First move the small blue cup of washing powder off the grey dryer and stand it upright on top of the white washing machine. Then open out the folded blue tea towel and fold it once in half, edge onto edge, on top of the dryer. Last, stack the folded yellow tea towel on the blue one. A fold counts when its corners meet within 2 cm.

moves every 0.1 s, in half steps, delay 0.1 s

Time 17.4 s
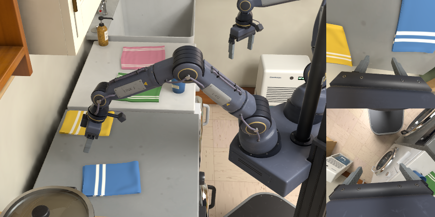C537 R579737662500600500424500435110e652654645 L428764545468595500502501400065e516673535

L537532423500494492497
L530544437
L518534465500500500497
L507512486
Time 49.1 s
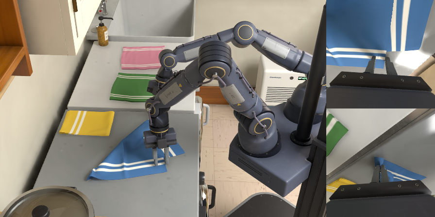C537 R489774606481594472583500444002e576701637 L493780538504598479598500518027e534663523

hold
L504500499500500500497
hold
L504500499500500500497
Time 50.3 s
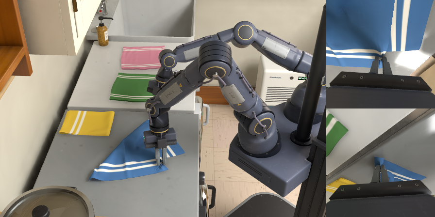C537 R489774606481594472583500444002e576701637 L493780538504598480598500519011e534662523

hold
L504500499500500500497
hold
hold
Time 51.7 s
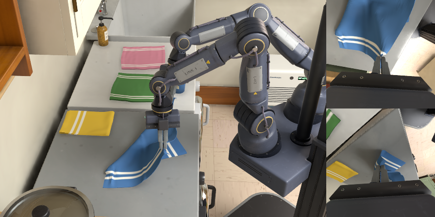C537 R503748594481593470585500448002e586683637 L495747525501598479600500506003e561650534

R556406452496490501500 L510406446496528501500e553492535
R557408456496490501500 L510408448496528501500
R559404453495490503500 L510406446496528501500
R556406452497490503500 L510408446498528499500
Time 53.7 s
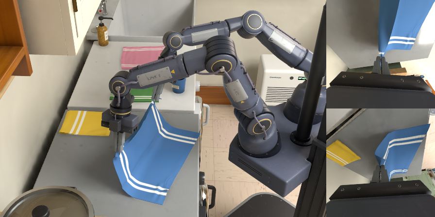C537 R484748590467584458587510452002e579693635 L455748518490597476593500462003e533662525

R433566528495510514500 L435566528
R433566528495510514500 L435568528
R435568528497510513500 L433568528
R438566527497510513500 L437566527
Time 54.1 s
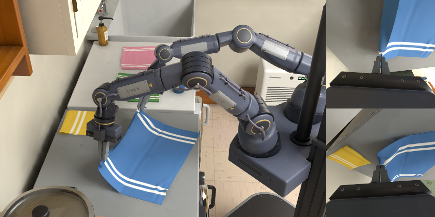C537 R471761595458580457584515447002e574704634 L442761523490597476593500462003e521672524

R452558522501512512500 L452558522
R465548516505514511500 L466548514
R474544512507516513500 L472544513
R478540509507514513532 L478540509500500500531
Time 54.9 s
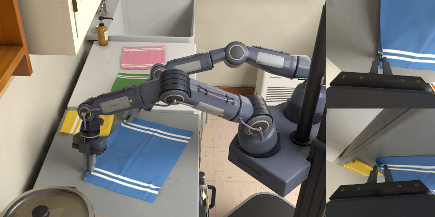C537 R458777601442575468572528437032e569719629 L429777529490597476593500462026e505688528

L502498500
hold
hold
hold
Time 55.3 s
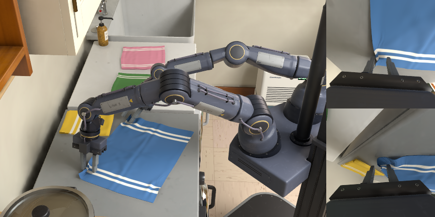C537 R458777601442575468572528437034e569719629 L429777529490597476593500462034e505688528

R511464495500500498500 L511460495
R524430488499498496500 L523428493e530462487
R554432475500492492500e518434523 L553432481502500501500
R582468462500486484497 L581466469504500499500
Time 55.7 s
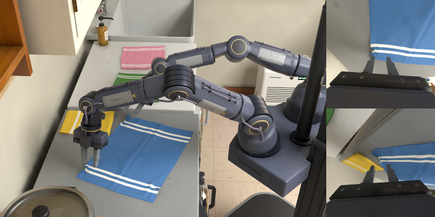C537 R461768599444576467573527437034e570713630 L432769528490597476593500462034e508684527

R597490457499482480500 L596488461
R599494456499482480500 L598494465504502499497
R599496456499482480500 L598496465
R598496454500482482500 L600496462503500497500
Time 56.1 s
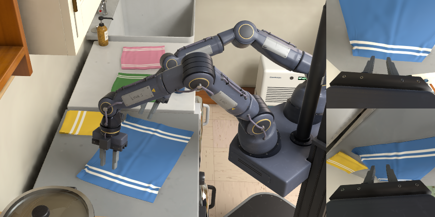C537 R482766590461583461584515448031e577698637 L453766519490597478592501461031e526668522

R596498455500484482500 L598496463503500497500
R598498454501484479500 L598498463
R596500455500484482500 L597502465501500498500
R595508457501488485500 L595508465
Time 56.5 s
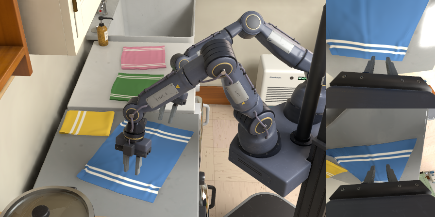C537 R502766580477588458591504458031e582690639 L473766512491598480592500461031e540659524

R593520460500494492500 L592518464502500500500
R587526461 L589524467
R556518475 L557518478
L523506493
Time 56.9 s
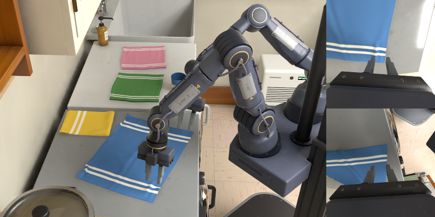C537 R517770573481588457592500460031e586685639 L489770506491598481592501461031e547656526

R502500500
hold
hold
hold
R504520499500502500500 L495522497500492500500
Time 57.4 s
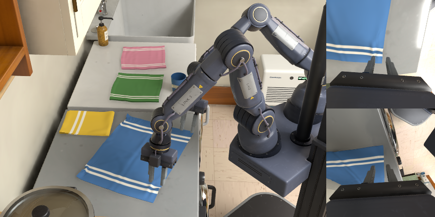C537 R518771573481588457592500460031e586684639 L490771506492598481592500461031e547655526

R504540499500504500500 L488544495500484500500
R504546499500504500500 L488550495500486500500
R502532500 L498536499
R504516501 L504518501e487512487
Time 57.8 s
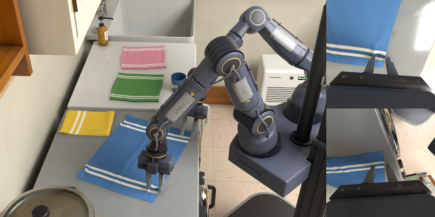C537 R518778573481588457591500459031e584686638 L487779505493598480595500469031e541659523

hold
L504500499500500500497
R502500500500500500497
R502500500500500500496
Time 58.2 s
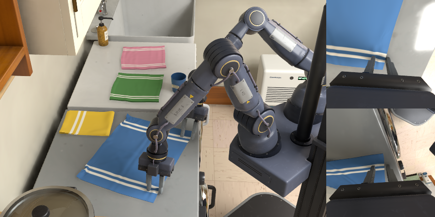C537 R518779573480588457591500458031e584687638 L488780505493598480595500469028e540660521

L504500499500500500497
hold
L504500499500500500497
R504500499500500500497
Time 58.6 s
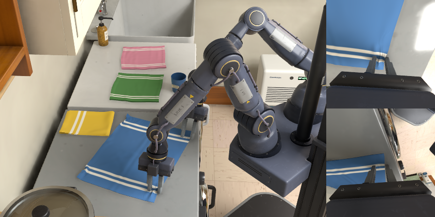C537 R518779573480588457591500458027e584687638 L488780505493598480595501469022e540660521

L504500501500500498497
R502500500500500500497
R502500500 L502500500500500500497
R504500499500500500497
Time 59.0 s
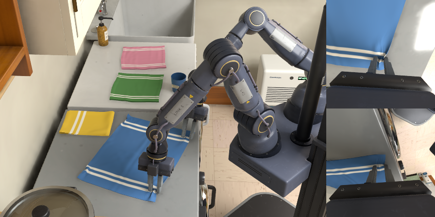C537 R518779573480588457591500458022e584687638 L488780505493598480595500469016e540660521

L504500499500500500497
R502500500500500500497
L504500501500500500497
R502500500500500500497
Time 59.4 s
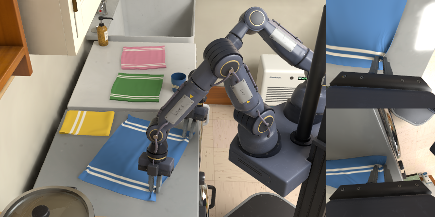C537 R518779573480588457591500458016e584687638 L488780505493598480595501469010e540660521

L504500499500500500497
R504500499500500500497
L504500499500500498497
R504500499500500500497
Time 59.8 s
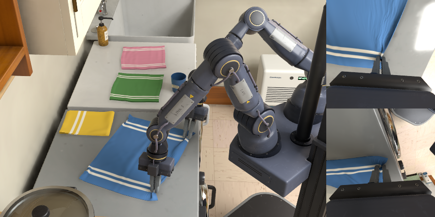C537 R518779573480588457591501458010e584687638 L488780505493598480595500469003e540660522

hold
R502502500500500500497
hold
L502500500500500500508
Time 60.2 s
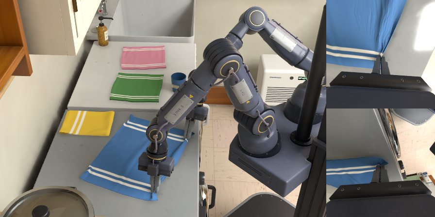C537 R518779573480588457591501458002e584687638 L488780505493598480595500469003e539660521

hold
hold
R504502499500500498508
hold
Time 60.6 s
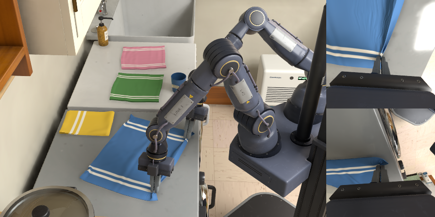C537 R518779573480588457591501458002e584687638 L488780505494598480595500469003e539660521

hold
R489472505 L489470507
R472442513 L472438513
R457424518 L458420520
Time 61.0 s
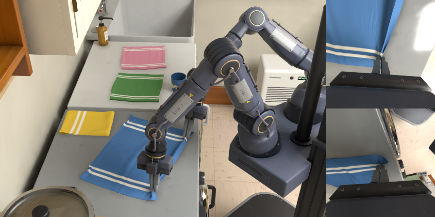C537 R516776573481588457591499458003e584687639 L486776506494598480595500469003e540660522

R452430522 L452426522502502500500
R438436525 L438434527502506500500
R423440532500498502500 L425440532500510500500
R416454536 L418454536500514500500
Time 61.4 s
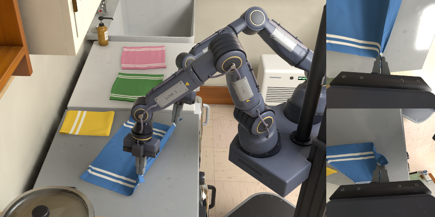C537 R502760579481588457591500459003e582689637 L472760512493598481594500465003e541659524

R410466538500500502500 L412464537500514502500
R414486535498510511500 L416486536
R418504534497518523500 L420504535e433546487
R422520535497524530500 L426520534
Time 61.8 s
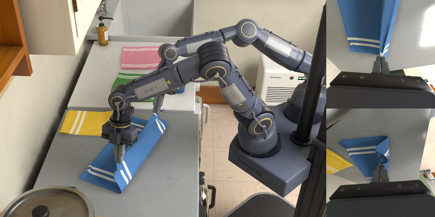C537 R484757586472586457589506454003e576698633 L454757519492598481591500460003e530666522

R426528534497524530500 L429530529
R428534533498524527500 L429538531
R435536530497520523500 L437538527
R450534522497512515500 L452534522
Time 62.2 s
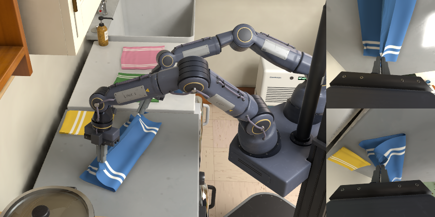C537 R469764593451578462578520441003e573705633 L439764525492598481592500460003e516677523

R461534517500506508500 L463534517
R468534514 L470534513
R472534511 L472534513
R485520508500500500500 L483520508
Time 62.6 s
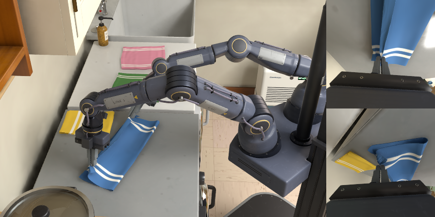C537 R461772596448577463576522439003e569716629 L431772529492598481592500460003e508685525

hold
R504498501
hold
hold
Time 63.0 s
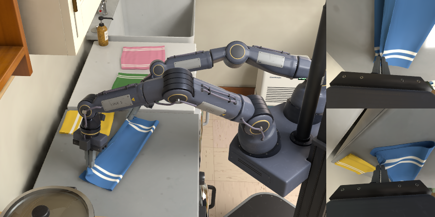C537 R460773597448577463576522439003e569718628 L431773529491598481592500460003e508686526

hold
R504496499500500500537 L502498500500502500537
hold
L502498500500500500500
hold
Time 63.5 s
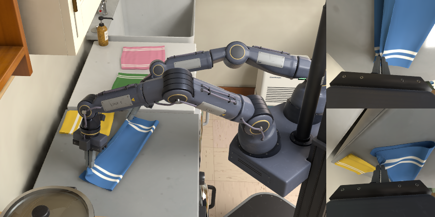C537 R460773597448577463576522439003e569719627 L430773529491598481591500459003e507686526

hold
hold
hold
L504498499
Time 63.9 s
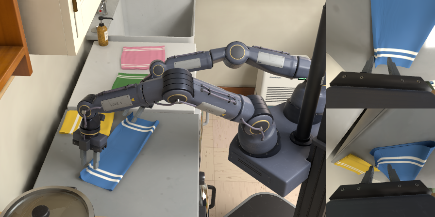C537 R460773596448577463576522439040e569719627 L430773529491598481591500459040e507686526

hold
R505488503 L500486502
R504472509 L497470507
R505458513 L494458510
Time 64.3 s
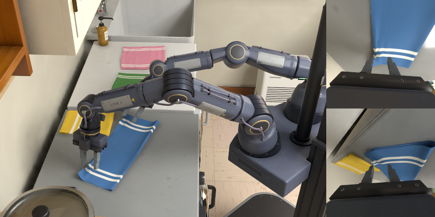C537 R460772597448577463576522439040e569717628 L430772529492598481591500459040e508686526

R507456513 L494454510
R506466509 L497466505e498502500
R505482505 L499480502
L502496500
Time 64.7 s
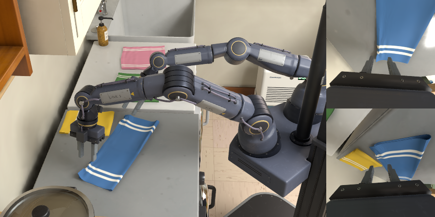C537 R461764599448577463576522439040e570715628 L429764531491598481591500459040e508685527

hold
hold
hold
hold
R506498501
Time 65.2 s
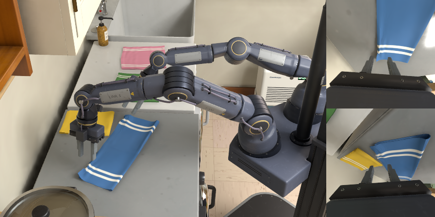C537 R461764599448577463576522439040e570714628 L429764531491598481591500459040e508685527

hold
hold
hold
R530502479499496496460 L500502492504500499460
R558510458498488490500 L496508484507500496500
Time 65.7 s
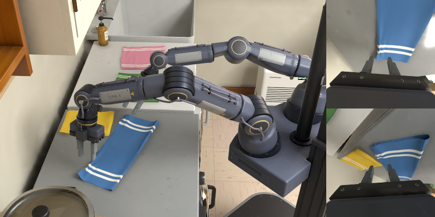C537 R461765599448577463576522439040e570712630 L429764531492598481591500459040e508685526

R571514452498480484500 L498512482513500495500
R567516453497476478500 L499514486517500494500
R567516453496472476500 L499514486519500492500
R565518454496472476500 L499516488519500492500
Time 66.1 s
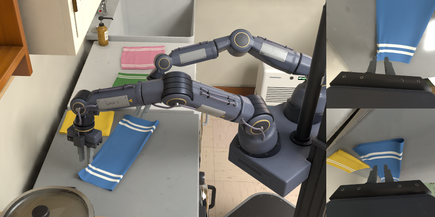C537 R473767591461581456584513448011e572708633 L428767528495599490591500459015e506689524

R549522466496480482500 L497524488515500494500
R528524481498490490500 L496532491
R515524492 L495534497
R506522499 L494532499500500500500
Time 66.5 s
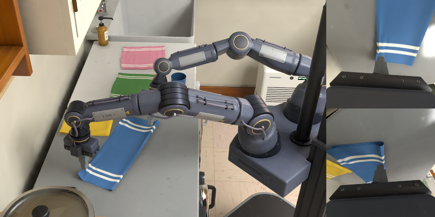C537 R482772584478584450592501460000e571711631 L426772525499600500591500459000e504696521

R502518501 L494528499
R502514501 L496524499
R504510499 L498518499
R504506499 L500512498
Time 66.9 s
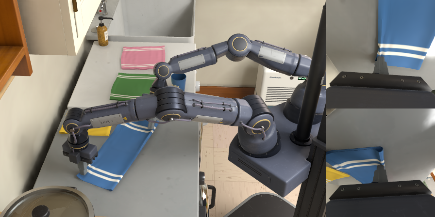C537 R483776584479584450592500461000e571713632 L425779525500600500591500459000e501701521

R506502499 L500506500
R508500498
R510500498
R514498497 L504502499
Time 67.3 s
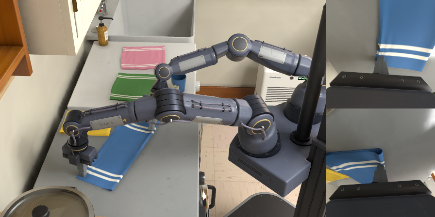C537 R483777583478584450592500461000e571713632 L424780525499600500591500459000e501701521

R516496496
R515498494
hold
R506498499
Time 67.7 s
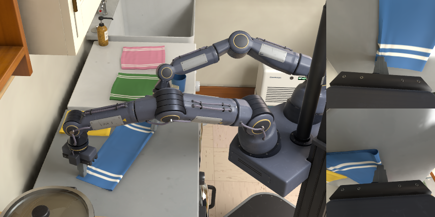C537 R486777582478584450592500461000e572710634 L424780525499600500591500459000e501701521

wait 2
R502498500
hold
R502490501502500500510
R503476503504500499506
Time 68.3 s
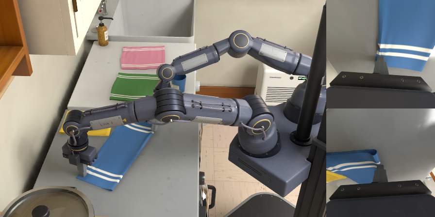C537 R486777582479584450592500461000e572710634 L424780525499600500591500459000e501701521

R502472510509500496514
R504482518519500492500
R505492521526502490524
R505496521528502487500
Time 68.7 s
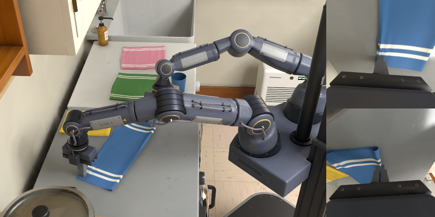C537 R486773585481588456592500461002e572708630 L424780525499600500591500459000e501701521

R505500521522502491518
R507504521515502494500
R508506517
hold
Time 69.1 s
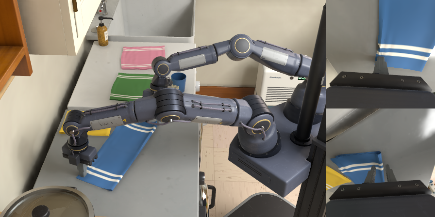C537 R486774589487595471591500459028e571708623 L424780525499600500591500459000e501701521

hold
R502498500500500500500
hold
hold
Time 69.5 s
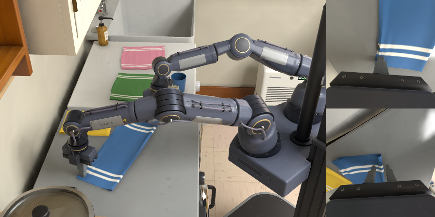C537 R487774590487595472591500459028e571708624 L424780525499600500591500459000e501701521

R504506499
R504514499
R504520501
R502518501
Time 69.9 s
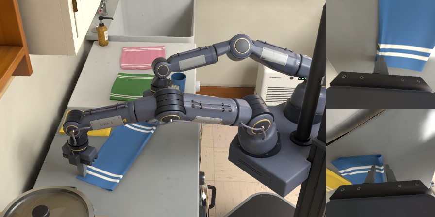C537 R487776590487595472591500459028e570708624 L424780525499600500591500459000e501701521

R502510500
hold
R504498499
R504498501500500500497
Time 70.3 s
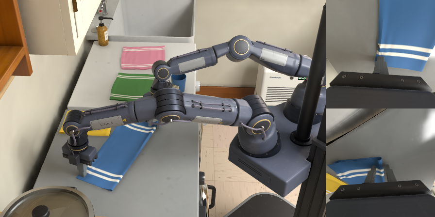C537 R487778590487595472591500459028e570710624 L424780525499600500591500459000e501701521

hold
hold
R502498500500500500496
R502498500500500500497
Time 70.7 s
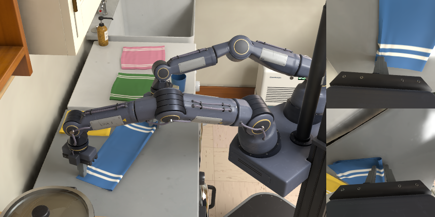C537 R487778590487595472591500459024e570710624 L424780525499600500591500459000e501701521

hold
R504498499500500500497
hold
R504498499500500500497
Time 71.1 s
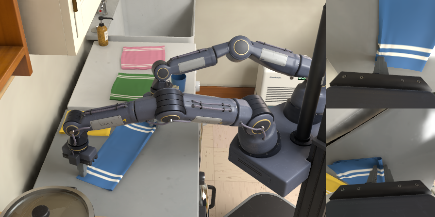C537 R487778590488595472591500459019e570710624 L424780525499600500591500459000e501701521

hold
R502498500500500502497
hold
R502498501500500500497
